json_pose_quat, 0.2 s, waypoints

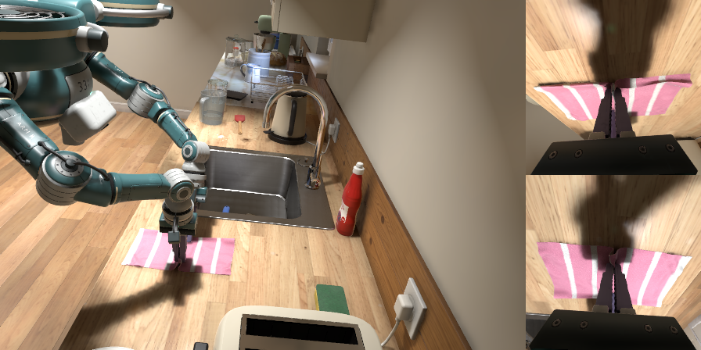R 391 -120 925, 1 18 -98, -100 0 -1, 3. L 392 -38 926, -1 -41 -91, 100 0 -1, 5. Camera 535 -920 1576, 4 89 -45, 99 1 11
{"right": {"position": [0.391, -0.120, 0.925], "rotation": [0.068, -0.703, 0.705, 0.061], "gripper": 0.003}, "left": {"position": [0.392, -0.038, 0.926], "rotation": [0.145, 0.692, 0.691, -0.151], "gripper": 0.005}}

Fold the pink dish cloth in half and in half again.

{"right": {"position": [0.389, -0.120, 0.924], "rotation": [0.066, -0.703, 0.705, 0.061]}, "left": {"position": [0.390, -0.037, 0.925], "rotation": [0.142, 0.692, 0.692, -0.150], "gripper": 0.007}}
